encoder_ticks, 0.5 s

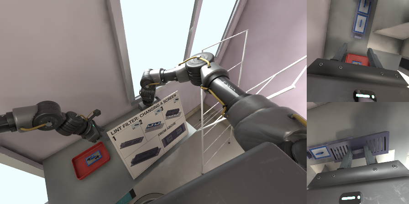R joints 85 19 -112 77 -61 -3 -47, 597 -182 960, 10 3 -99, 28 -96 0, 35. L joints 88 27 -113 103 -42 -8 -92, 518 90 1001, 12 -40 -91, -96 -28 -1, 60. Torso joints 895. Base. Camera 125 -31 1591, 64 -26 -73, -38 -93 0
3021,2266,769,2926,1349,2012,1511,35,3047,2360,762,3225,1572,1962,1000,60,895,0,0,2048

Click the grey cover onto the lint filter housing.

3021,2266,770,2926,1349,2011,1511,0,3072,2414,764,3272,1556,1975,995,60,895,0,0,2048
